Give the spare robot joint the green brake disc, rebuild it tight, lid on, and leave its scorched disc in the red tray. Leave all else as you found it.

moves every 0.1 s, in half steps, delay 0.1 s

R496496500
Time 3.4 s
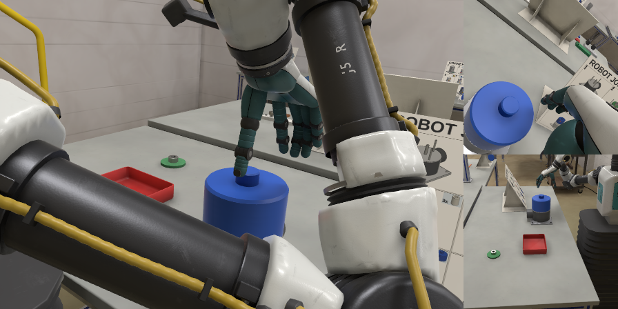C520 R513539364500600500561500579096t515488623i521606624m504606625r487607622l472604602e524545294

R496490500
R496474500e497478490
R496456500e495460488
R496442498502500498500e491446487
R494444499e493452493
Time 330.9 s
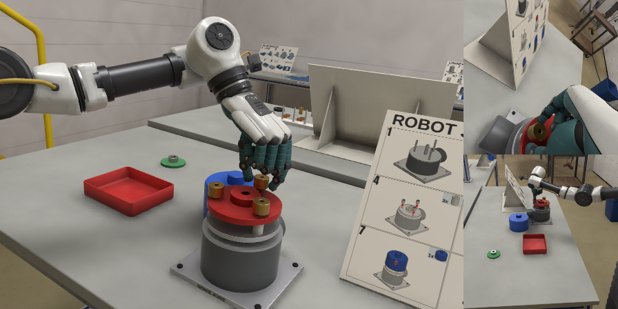C520 R516558388499600501581502442017t515525624i515569625m506544574r490540566l479539559e420523376

Ri500499500
Rt500506499i500494499m500500498r500500499l500500499
Rt500510497i501490497m500500497r500500497l500500497
Rt500511497i501490497m500500497l501500497
Rt501511497i502489497m500500497r500500497
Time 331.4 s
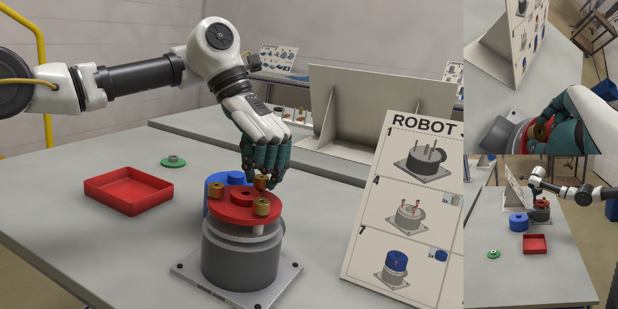C520 R516558388499600502581502442010t515530624i515565625m506544573r490540565l479539558e420523376

Rm500500497r500500497l501501498
Rm500500497l500500498
Rm500500497r500500497l500500498
Rm500500497r500500497l500500498
hold
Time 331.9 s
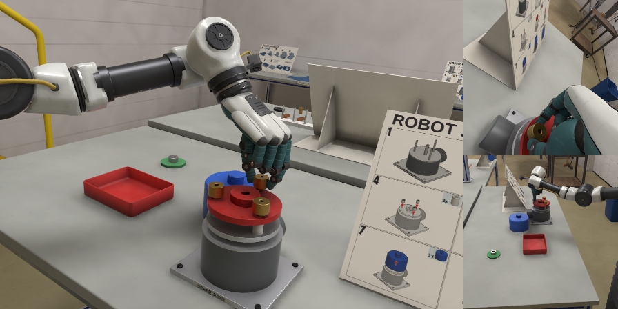C520 R516558388499600502581502442009t516530624i516564625m506544568r490540560l479539555e420523376

Rm500500497r500501497l500501498
hold
hold
R496492498m500501498r499501499l500501499
R494488499
R494486497
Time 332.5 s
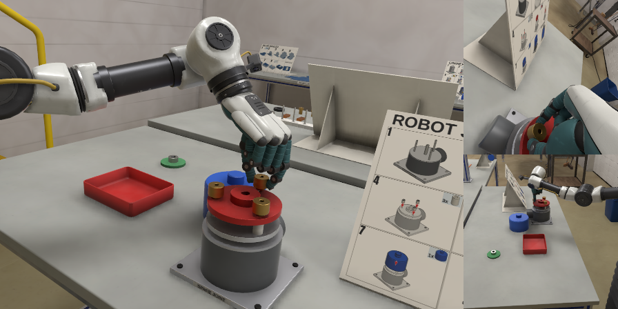C520 R516558388499600502581502442009t516530624i516564625m506544564r490541557l479541552e420523376

R494488497
R494490499
R496488500
R496484500
R496482498
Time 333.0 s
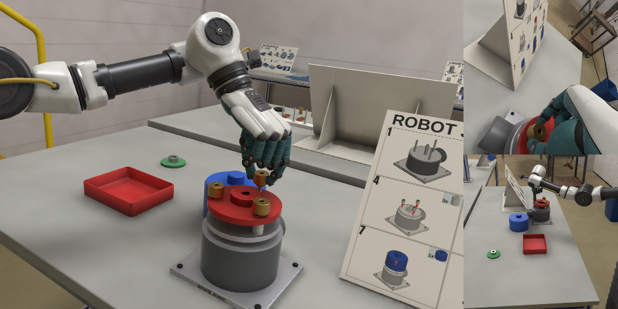C520 R516556388499600502581502442010t516530624i516564625m506545563r490542556l478541551e420523376

R496482498
R496482498
R496482500
R496482500
R496482500
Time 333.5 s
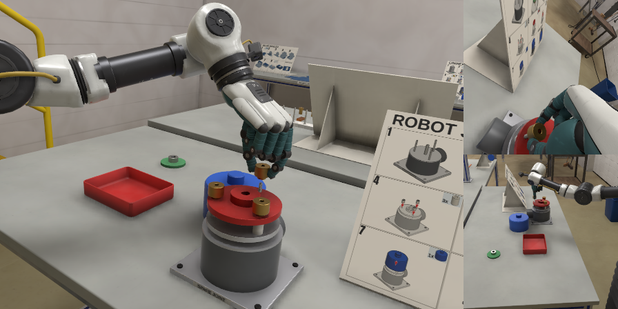C520 R516553388499600502581502442010t516530624i516564625m506545563r490542556l478541551e420521376

R494484501
R494488499
hold
hold
hold
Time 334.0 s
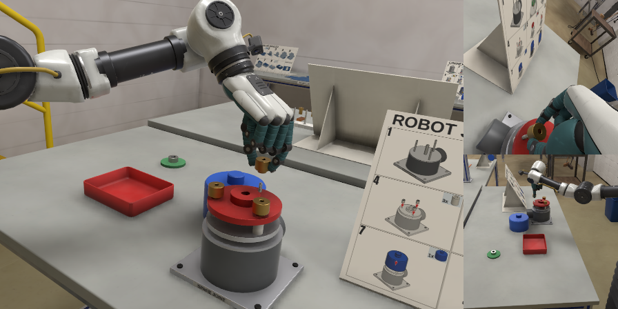C520 R516550388499600502581502442010t516530624i516564625m506545563r490542556l478541551e420520377

R481496506500488498500
R465496514500476498500
R454498519500468500500
R454496521500468500500
R452498523500466500500
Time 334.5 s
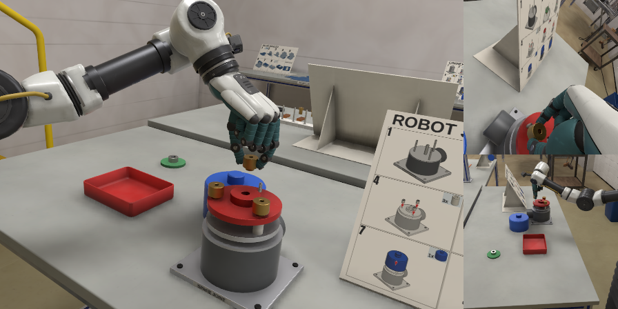C520 R510551391499600501590501456010t516530624i516564625m506545563r490542556l478541551e418530373

R454498523500466500500
R452498523500466500500
R454500521500468500500
R456504521500466500500
R460508518500466500500
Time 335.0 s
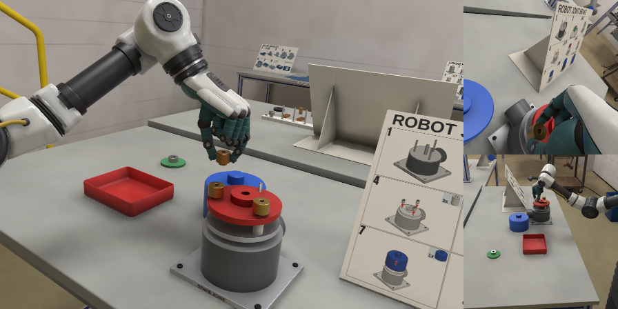C520 R499551397500600500598500483010t516530624i516564625m506545563r490542556l478541551e414542365

R463510516500466500500
R465512514500468500500
R469516513500468500500
R471520513500466500500
R475522513500466500500
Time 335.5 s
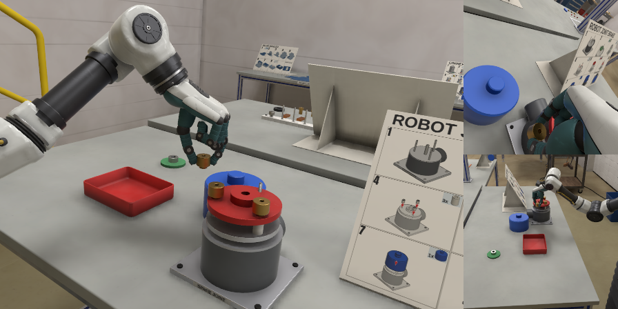C520 R491556401500600500599500512010t516530624i516564625m506545563r490542556l478541551e412549357

R477524510500468500500
R477528508500468502500
R477530508500466502500
R479532508502466500500
R481534506502468500500
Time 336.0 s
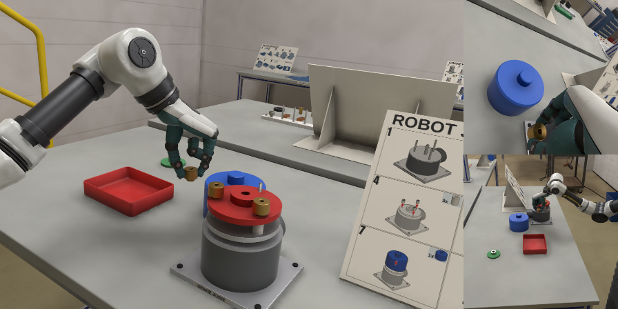C520 R485563403499600499592501540009t516530624i516564625m506545563r490542556l478541551e410553348

R484534506500468500500
R486536505500468500500
R488552505500478500500
R488568503
R490572503
